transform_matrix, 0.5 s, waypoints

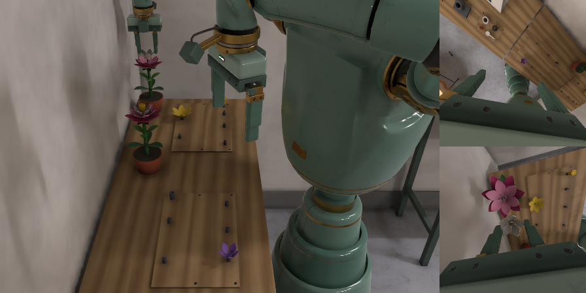R 325 -693 267, 0 2 -100, -91 42 1, 47. L 437 179 487, 0 0 -100, 0 -100 0, 110. Base. Camera 736 739 858, -36 -74 -56, -90 43 1
right matrix: -0.419 -0.908 -0.004 0.325 -0.908 0.419 0.021 -0.693 -0.017 0.012 -1.000 0.267; gripper: 0.047
left matrix: 1.000 0.001 0.003 0.437 0.001 -1.000 0.000 0.179 0.003 0.000 -1.000 0.487; gripper: 0.110
base: 0.000 0.000 0.000

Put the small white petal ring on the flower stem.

right matrix: -0.422 -0.907 -0.002 0.323 -0.907 0.422 0.005 -0.721 -0.004 0.004 -1.000 0.259; gripper: 0.040
left matrix: 1.000 0.001 -0.001 0.436 0.001 -1.000 0.000 0.180 -0.001 0.000 -1.000 0.488
base: 0.000 0.000 0.001
